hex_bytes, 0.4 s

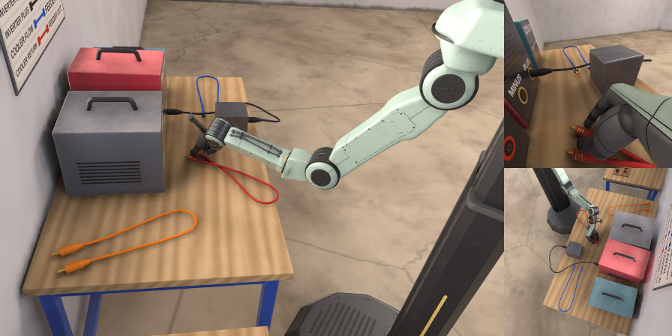R -125 905 1249, -55 81 18, 46 12 88, 9, tips 19 37 149, 21 76 150, 8 52 90, -13 48 80. Base. Camera 1725, 5 61 79, 100 -8 0

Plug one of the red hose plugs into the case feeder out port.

8047EE8036D3813869ED98008008008057EE7FF800800800800800800800800800
